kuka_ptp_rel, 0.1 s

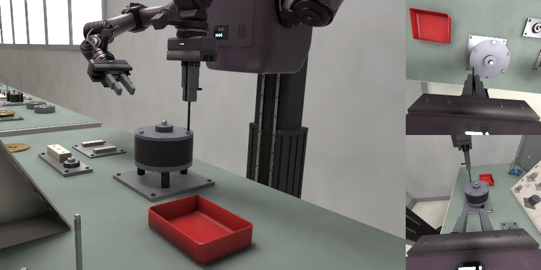R joints 80 83 -96 122 -33 37 49, 386 -137 192, 0 88 -47, 100 0 0, 28. L joints 126 36 -116 128 -71 19 -1, 374 125 204, 2 2 -100, 1 -100 -2, 5. Torso joints 778. Base. Camera 855 725 293, -64 -74 -22, -76 65 4

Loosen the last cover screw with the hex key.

L: PTP_REL {A1 -0.09, A2 -0.01, A3 -0.07, A4 -0.05, A5 0.04, A6 -0.11, A7 -0.06}
L: GRIP(0.0)
